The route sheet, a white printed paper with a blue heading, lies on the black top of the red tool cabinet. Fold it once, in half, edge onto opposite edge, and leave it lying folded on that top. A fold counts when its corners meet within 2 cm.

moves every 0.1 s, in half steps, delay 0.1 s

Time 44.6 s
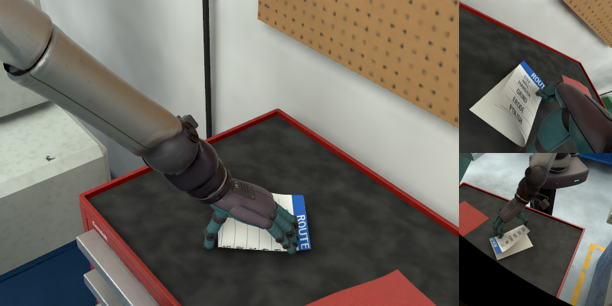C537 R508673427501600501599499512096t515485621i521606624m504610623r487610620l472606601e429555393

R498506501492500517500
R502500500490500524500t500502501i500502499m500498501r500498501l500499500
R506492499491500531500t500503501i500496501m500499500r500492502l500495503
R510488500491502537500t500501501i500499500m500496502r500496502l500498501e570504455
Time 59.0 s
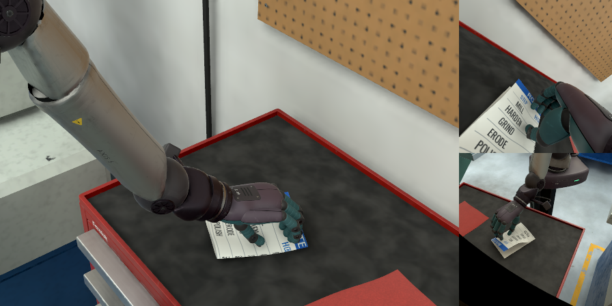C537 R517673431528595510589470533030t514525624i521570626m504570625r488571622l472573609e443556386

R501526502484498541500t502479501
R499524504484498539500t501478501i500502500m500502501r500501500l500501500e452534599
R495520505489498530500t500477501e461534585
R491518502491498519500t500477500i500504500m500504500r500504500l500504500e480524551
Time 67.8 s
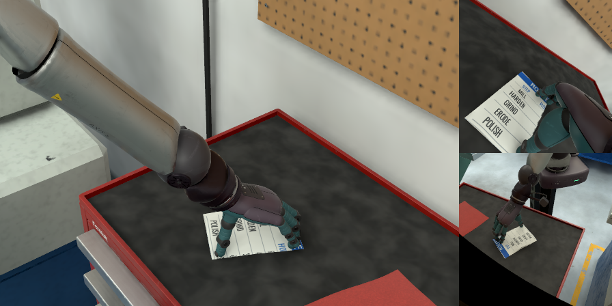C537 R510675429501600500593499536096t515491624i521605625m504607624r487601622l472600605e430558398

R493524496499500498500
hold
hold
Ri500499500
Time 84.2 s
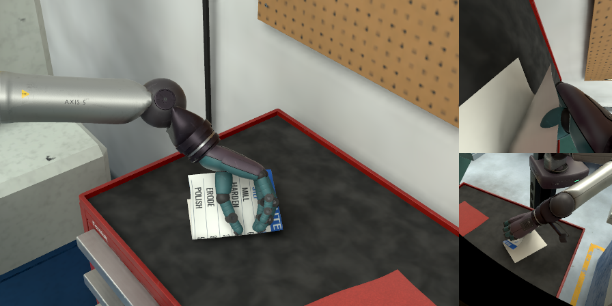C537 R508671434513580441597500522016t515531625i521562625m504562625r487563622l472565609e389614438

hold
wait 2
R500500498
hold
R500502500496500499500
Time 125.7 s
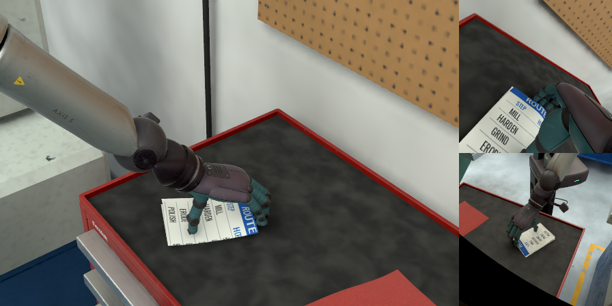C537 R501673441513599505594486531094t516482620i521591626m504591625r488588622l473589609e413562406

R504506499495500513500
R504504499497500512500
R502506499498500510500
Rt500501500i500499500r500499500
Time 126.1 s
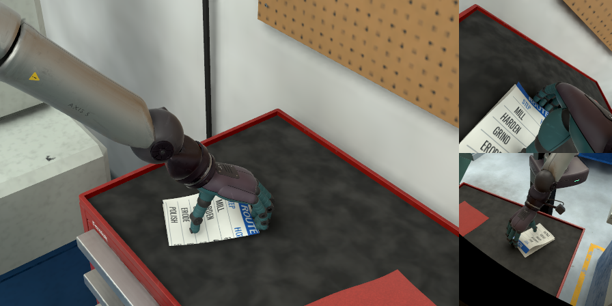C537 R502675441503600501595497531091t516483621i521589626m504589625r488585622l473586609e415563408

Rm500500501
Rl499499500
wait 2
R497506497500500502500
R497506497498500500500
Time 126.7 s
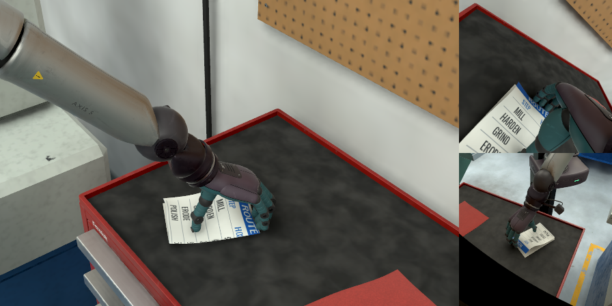C537 R502674441501600501595499531090t516484620i521589625m504588625r488584622l472585609e416563408

R497504497
R499502498500500500500
hold
hold
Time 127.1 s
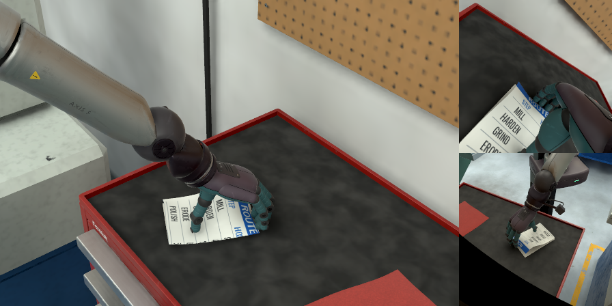C537 R502675441502600500595498531090t516484620i521589625m504589625r488584622l472585609e415563408

R499500498
R499498498
hold
R500498498
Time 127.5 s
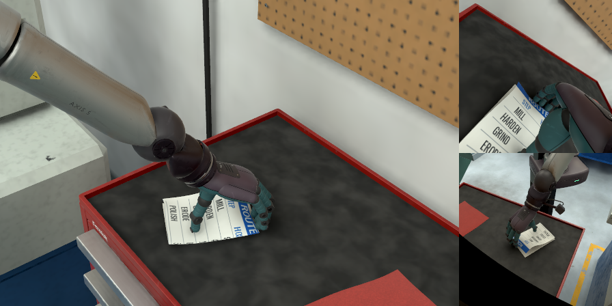C537 R502674441502600500595498531090t516484620i521589626m504589625r488584622l472585609e415563408

R500496498
hold
R500496498
R500496498
R500496498
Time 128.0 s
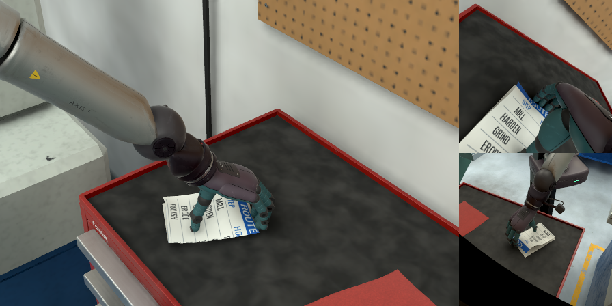C537 R502674441501600500595499531090t516484620i521589626m504589626r488584622l472585609e415563407

R500496498
R500496498
hold
hold
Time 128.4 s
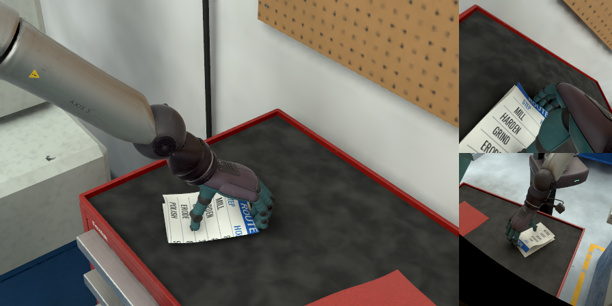C537 R502673441501600500595499531090t516484620i521589626m504589626r488584622l472585609e414563407

hold
R501496496
R501494496
R501492496
R501492496
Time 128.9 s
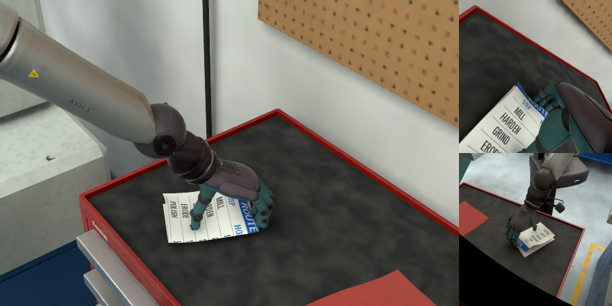C537 R502673441501600500595499531090t516484620i521589626m504589626r488584622l472585609e414562407

R501492496
R501492496
R499490496
R501490496
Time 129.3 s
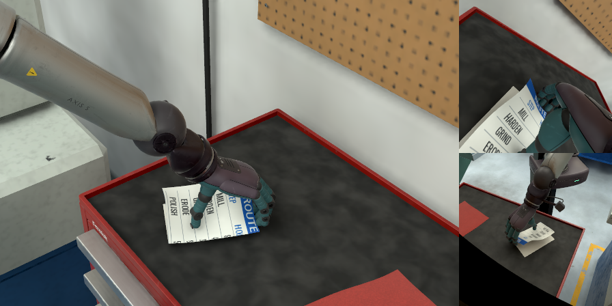C537 R502672440501600500595499532090t516484621i521589626m504589626r488584622l472585609e413562406

R501490496
R501492496
hold
hold
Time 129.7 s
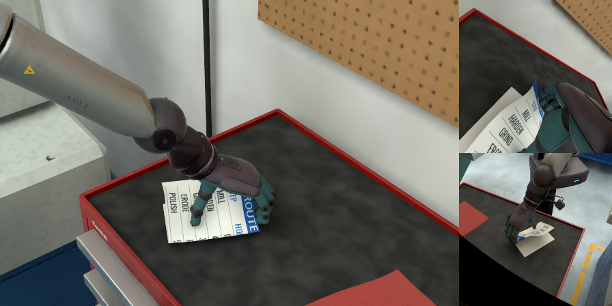C537 R502670440501600500595499531090t516484621i521589626m504589626r488584622l472585609e413562406

hold
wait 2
R504496493
R505492487
R509488481
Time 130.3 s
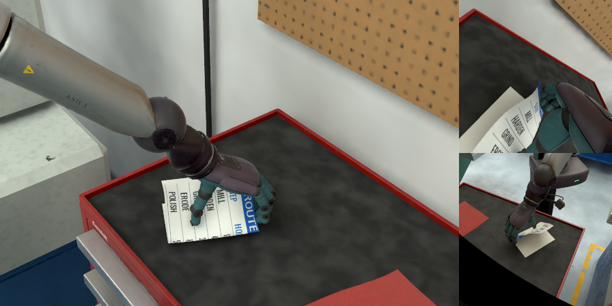C537 R502670440501600500595499532090t516484621i521589626m504589626r488584622l472585609e413561405

R509488480
R509490480
R509494478
R510496476
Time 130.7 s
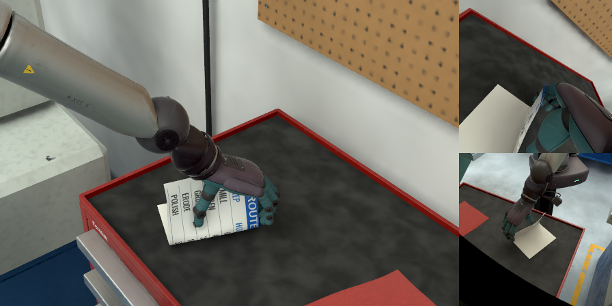C537 R503668437501600501595499532090t516484621i521589626m504589626r488584622l472585609e414560403

R512498474
R512498474
R510500474t499502502i500505500m500505500r500510500l500508499
R507500479t499510504l500510498
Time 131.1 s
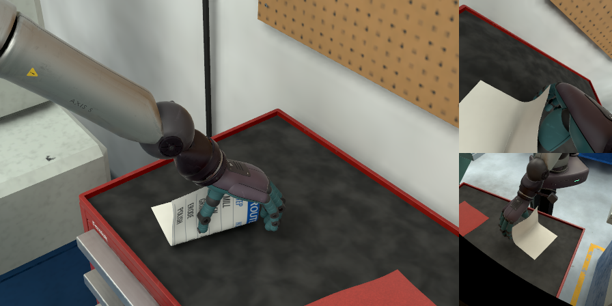C537 R505668433501600500595499531090t516484621i521589626m504589626r488584622l472585609e417558400

Rt500511504
Rt500511502
R500500498
hold
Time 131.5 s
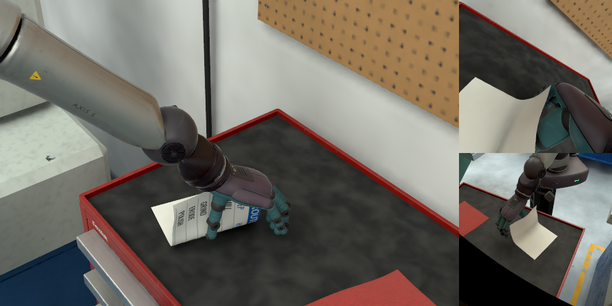C537 R506668431501600500595499532084t515495625i521593626m504594626r488594622l472595607e418557398

Rt500503500
R502496490t501500500i500499500m500499500
R504494482t500500499i500499500
R507490473t500501500m500500499
R510488467t500501500i500501500
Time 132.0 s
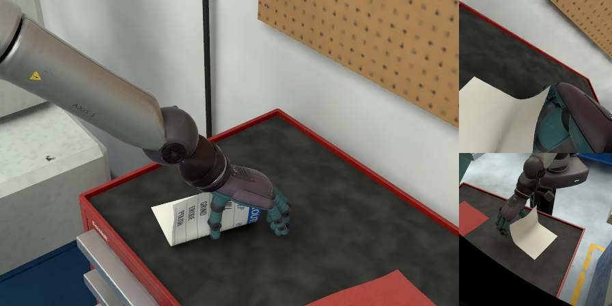C537 R507667430501600500595499531079t515498624i521593626m504593626r488594622l472595607e419557398

R510482465t500502500
R513480464t500501500
R511474462m500500501
R511470462
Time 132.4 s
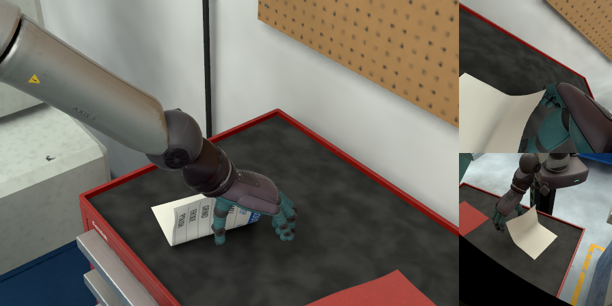C537 R508665424501600501595499532078t515500624i521594626m504593625r488594622l472595607e420555393

R511462464
R510456467
R509450471
R508446477
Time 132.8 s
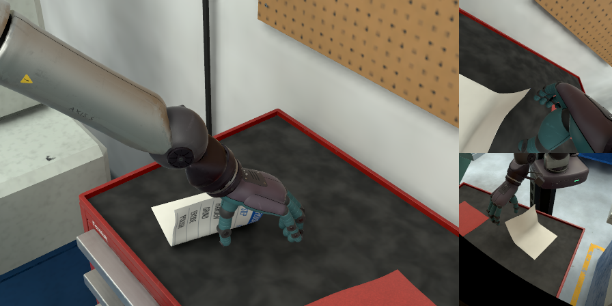C537 R510659418501600501595499531078t515500624i521594626m504593626r488594622l472595607e419552387

R506444483
R505444489
R502456492
hold
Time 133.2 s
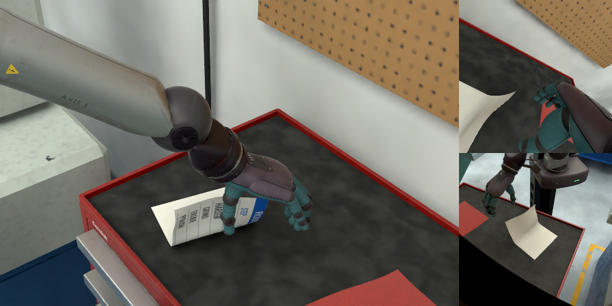C537 R511650415501600501595499531078t515500624i521594626m504593626r488594622l472595607e415550381

hold
hold
hold
R470514513493496496500
R444528530485492494500
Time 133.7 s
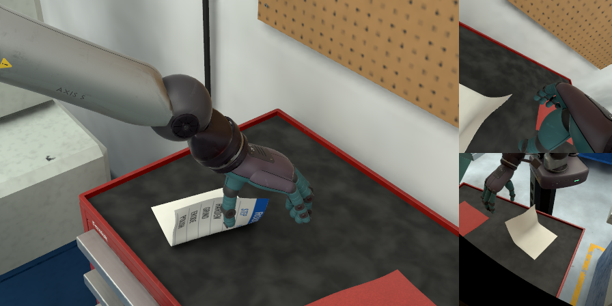C537 R511647415501600500595499531078t515500624i521594626m504593626r488594622l472595607e413550380

R435536546478492491500
R453534552476496490500
R466526558481500491500
R471520561489500495500
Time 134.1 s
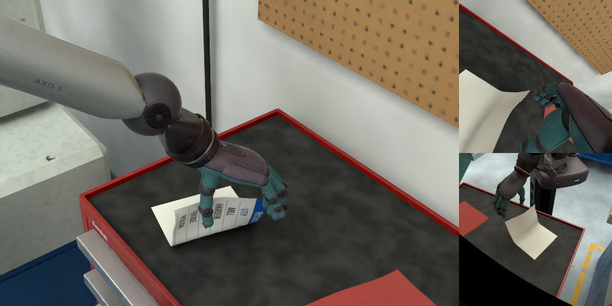C537 R503652421506599490594498535078t515500624i521594626m504593626r488594622l472595607e404554390

R473512561
R474512558
R478516550500500500500
R480522542
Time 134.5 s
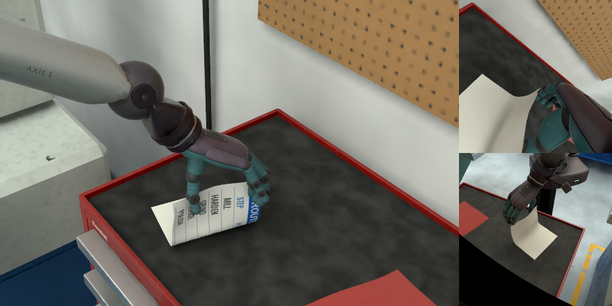C537 R498655431508598485594498535078t515500624i521594626m504593626r488594622l472595607e396561400

R486528532
R490530524
R495522513
hold
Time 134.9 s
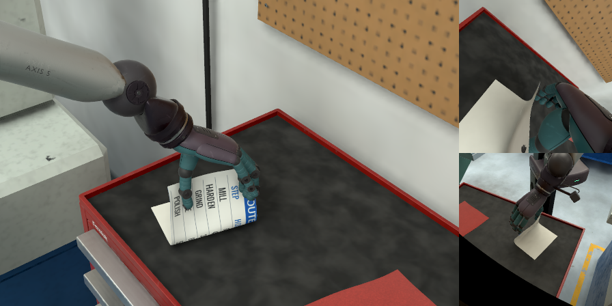C537 R495659438508598484594498535078t515500624i521594626m504593626r488594622l472595607e394565405

hold
hold
hold
hold
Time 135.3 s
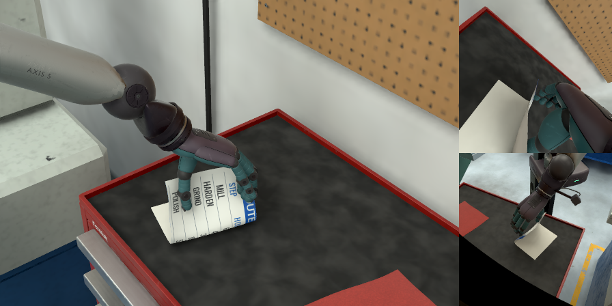C537 R494661439508598485594498535078t515500624i521594626m504593626r488594622l472595607e394566406

R500508498
R500516498
R500524498
R500524498
R501526496
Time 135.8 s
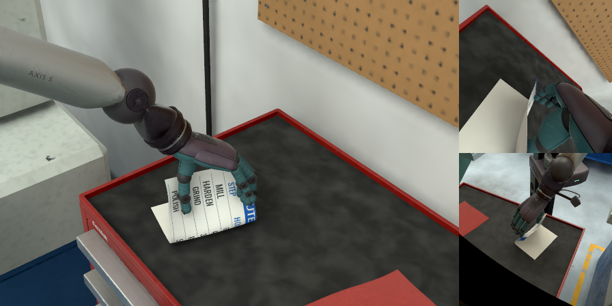C537 R494663439508598485594498535078t515500624i521594626m504593626r488594622l472595607e395566408

R501524496502498500500
hold
hold
hold
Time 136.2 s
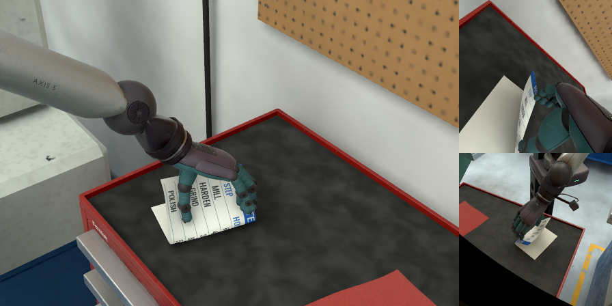C537 R494667439508599485593498536078t515500624i521594626m504593626r488594622l472595607e397567409

R500500498
hold
R500502498
R500510498500502500500
R500518498498502500500
R500522498
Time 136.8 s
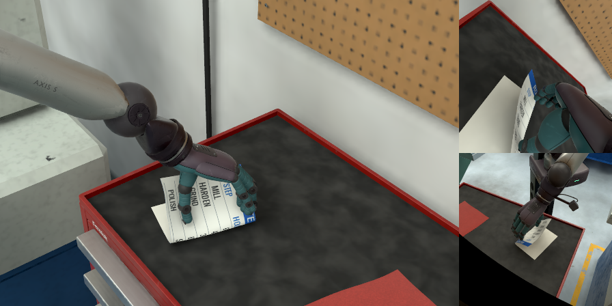C537 R494668439508599485593498536078t515500624i521594626m504593626r488594622l472595607e397567409

R500522500
R500520500
R500518500
R500516500
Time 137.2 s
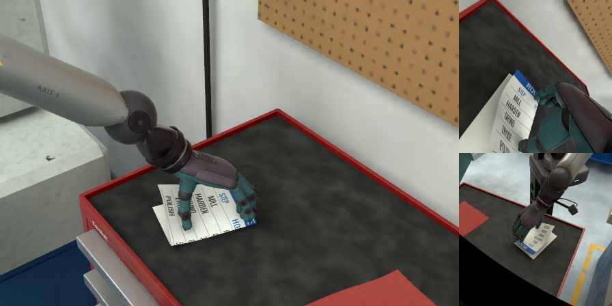C537 R494672439508598484594498535078t515500624i521594626m504593626r488594622l472595607e398569412

R500512498
R500512498
R500510498
R500510498i500499500
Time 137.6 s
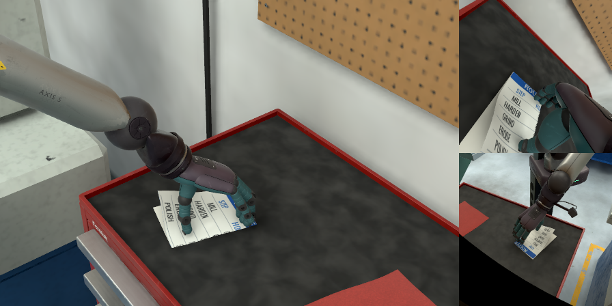C537 R494674440508598484594498535079t515500624i521594626m504593626r488594622l472595607e398570413

R501512496
hold
hold
R499512496t501502501
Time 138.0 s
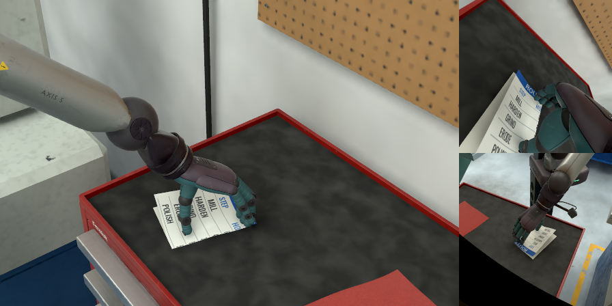C537 R494674440508598484594498535079t514499624i521593625m504593626r488594622l472595607e399570414

hold
Rt502503501
Rt502503500
hold
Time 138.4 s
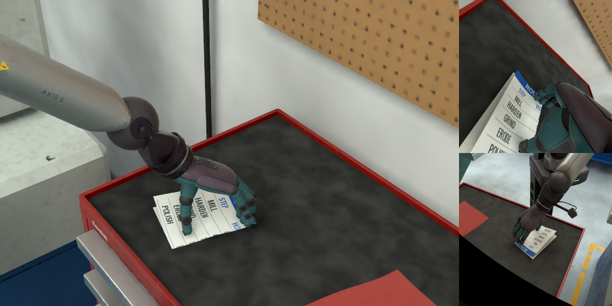C537 R494674440507599484594498535079t514499625i521593625m504593626r488594622l472595607e399570414

hold
hold
Rt503504501
hold
hold
hold
hold
Rt504505501
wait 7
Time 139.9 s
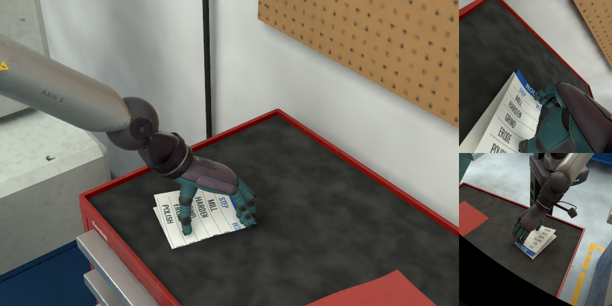C537 R494674440507598484594499535079t514500624i521594625m504593626r488594622l472595607e399570414

Rt504506500
hold
Ri500498500
Rt505506501
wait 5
Rt505507502i500497501
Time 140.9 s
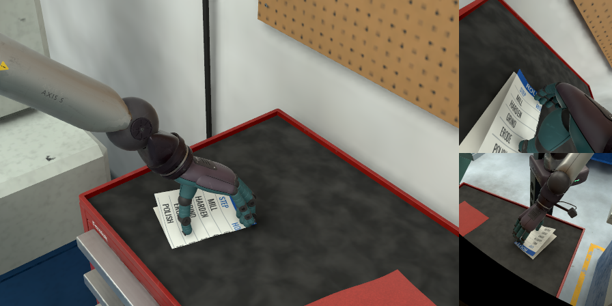C537 R494674440507598484594499535079t515500624i521594625m504593626r488594622l472595607e399570414

hold
hold
hold
hold
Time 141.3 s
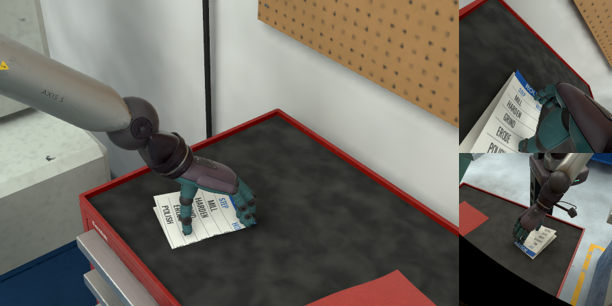C537 R494674440507598484594499535079t515500625i521594626m504593626r488594622l472595607e399570413

hold
Rt505507500
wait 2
Ri500497500
hold
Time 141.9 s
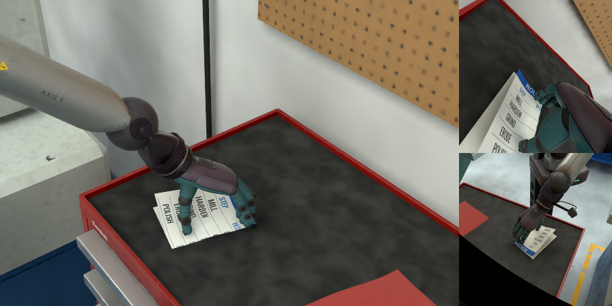C537 R494674440507598484594499535079t515500624i521594625m504593626r488594622l472595607e399570413

Ri500496500
hold
hold
Rt505508501
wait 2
Ri500496501
hold
R501510496
R501508496
R501506496
R501502496t505508501
R501500496502500499500t505508501
hold
R502500499t503506501i500500499
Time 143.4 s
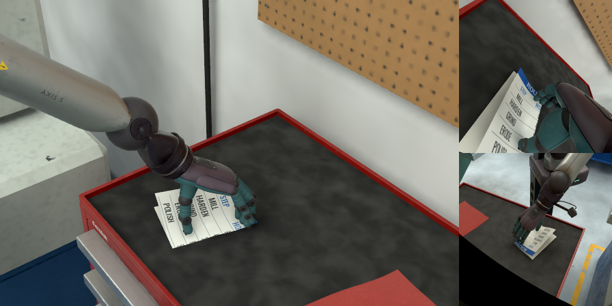C537 R494674439507598484594499535075t517502625i521591626m504593626r488594622l472595607e399569413

R500500498t502504501i500503500
Rt501503501i500503500
R500500498t500501500i500502500
Rt500501500
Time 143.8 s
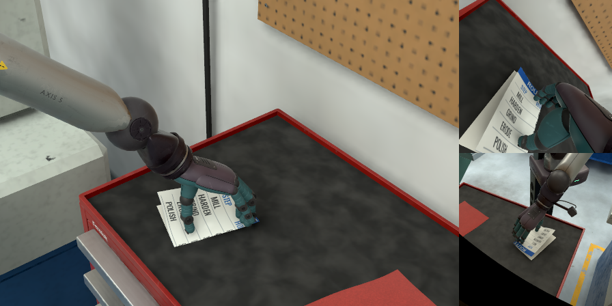C537 R494674439508599485594498535073t518505625i521593626m504593626r488594622l472595607e399569413

Rt499499500
R500500498500500500500t498499500
Rt498498499
Rt498498499
Rt499497499
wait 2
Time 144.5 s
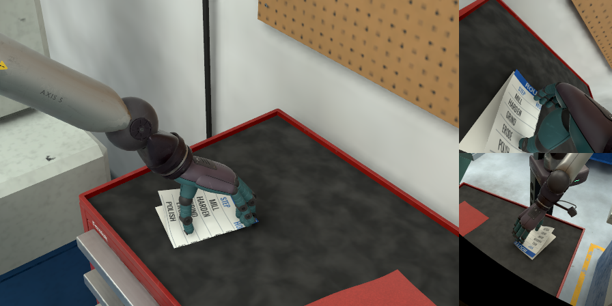C537 R494674439508599485594498535076t516502625i521593626m504593626r488594622l472595607e399569413

R500498498500498500500
R502496499500496502500
R502494499t500499500
hold
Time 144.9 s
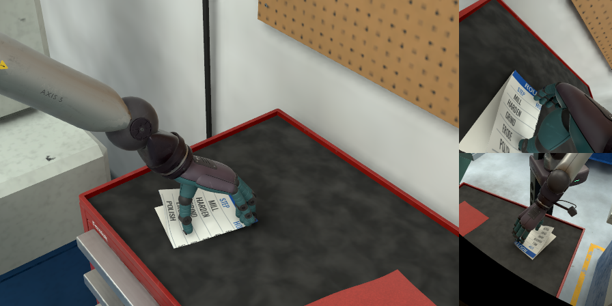C537 R494673439508599485593499536077t515501624i521593626m504593626r488594622l472595607e400569412

hold
hold
R500498498500500498500
R503498497501502496500
R503496497
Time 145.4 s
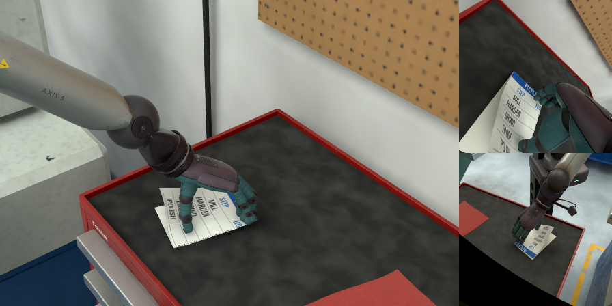C537 R495673440508599485593498537078t515500624i521593626m504593626r488594622l472595607e400568412

hold
R501494496
hold
R501494494
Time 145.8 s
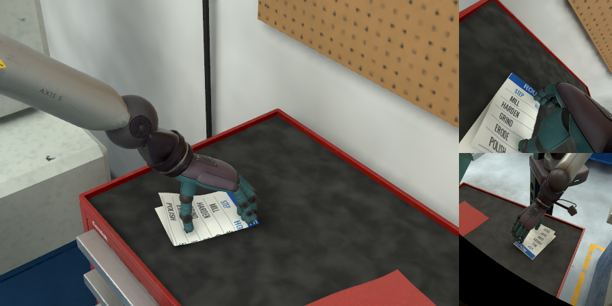C537 R495673439509598485593497536078t515500624i521593626m504593626r488594622l472595607e399569412

hold
hold
hold
hold
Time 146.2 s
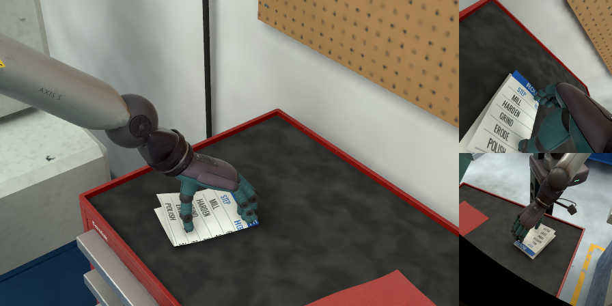C537 R495672439509598485593497536078t515500624i521593626m504593626r488594622l472595607e399568411

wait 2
R503496497
R503494497
R503492497
R503492497
R503490497
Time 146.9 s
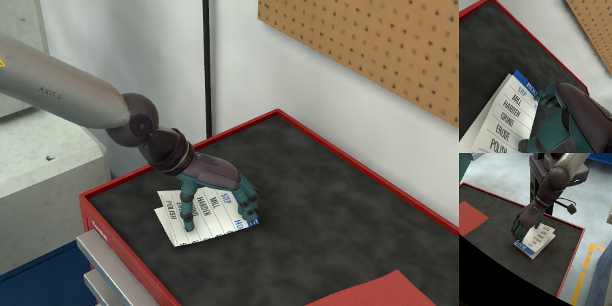C537 R495671439509598485593497536078t515500624i521593626m504593626r488594622l472595607e399568411

R503490495
R501492494
R501494494
R501496496
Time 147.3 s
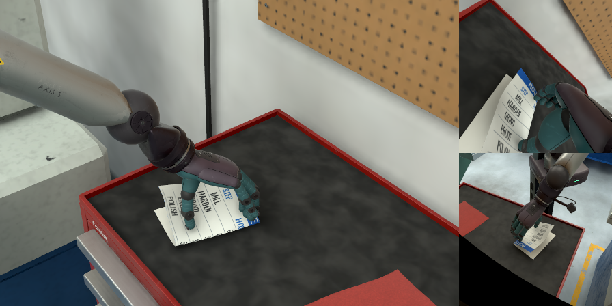C537 R496670438509598485593497536078t515500624i521593626m504593626r488594622l472595607e399567410

hold
R500498498
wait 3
R501494494502500500500
R503490488504500501500
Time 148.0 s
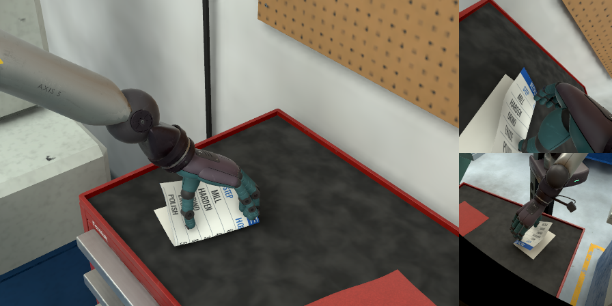C537 R496669438509598485593497536078t515500624i521593626m504593626r488594622l472595607e399567410

R507484481508502502500
R509482478509502504500
R513482472513500505500
R514482468515500506500
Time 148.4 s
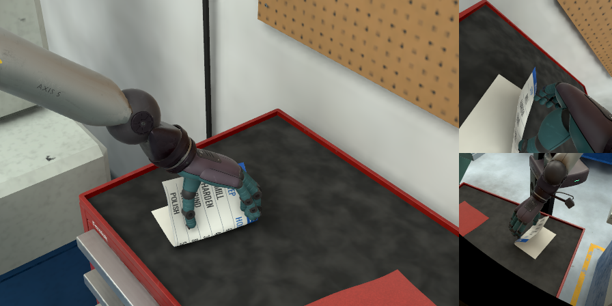C537 R496667436508599488593497535078t515500624i521593626m504593626r488594622l472595607e401564406

R515480464513500505500
R518476461513500505500
R518474457511500505500
R522468452511500505500
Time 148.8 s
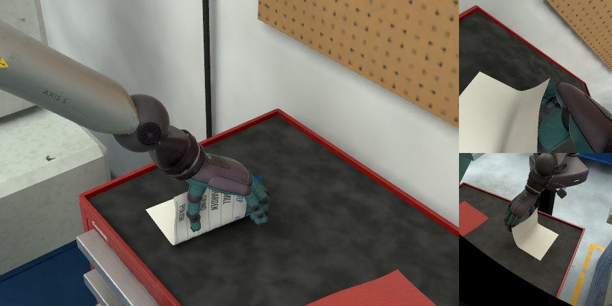C537 R499664431504600496594497535078t515500624i521593626m504593626r488594622l472595607e408557396

R523460448
R522452450
R518446457
R515444464e485490457
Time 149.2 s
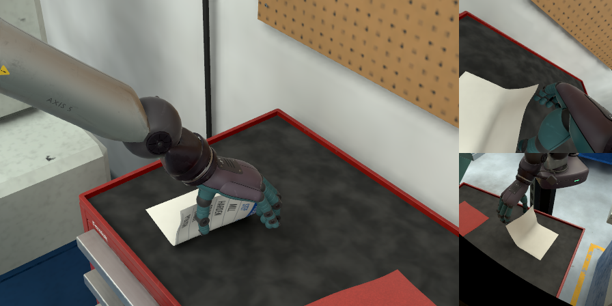C537 R502659424502600501594497535078t515500624i521593626m504593626r488594622l472595607e413551384

R510448474e482492465
R509454480e484496473
R505470489
R503484495
